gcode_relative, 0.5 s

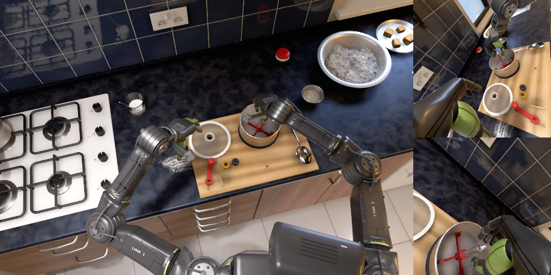R 634 33 138, 3 -3 -100, 96 27 2, 37, tips 15 21 124, 21 72 126, 4 72 125, -12 73 122, -28 75 109. L 459 285 249, 1 -4 -100, -86 50 -3, 96, tips 15 12 123, 21 -106 124, 4 -106 125, -13 -107 122, -28 -104 102. Base. Camera -28 170 1263, 45 5 -89, 3 -100 -4

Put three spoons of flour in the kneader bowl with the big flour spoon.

T1 G91 G1 X-10.3 Y-26.3 Z54.0 A0.2 B0.2 C14.7 S35.6
T1 M100 (thumb) -0.1 0.9 0.0
T1 M100 (index) 0.0 -1.1 0.0
T2 G91 G1 X-0.4 Y0.2 Z0.1
